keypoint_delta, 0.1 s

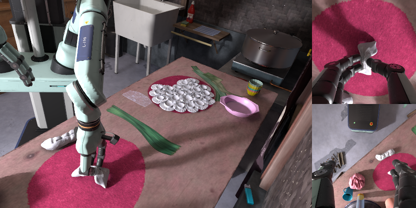R -442 395 610, 0 100 0, 99 0 15, 152, tips 0 -92 177, 15 90 178, -15 90 178. L -138 616 483, 0 100 0, -14 0 -99, 13, tips 0 18 176, 15 -18 178, -15 -17 178. Camera 1462, 6 59 81, 99 -11 0

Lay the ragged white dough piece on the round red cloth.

R500500500 L500515501501500512497500487t500496499i500503499m500502499
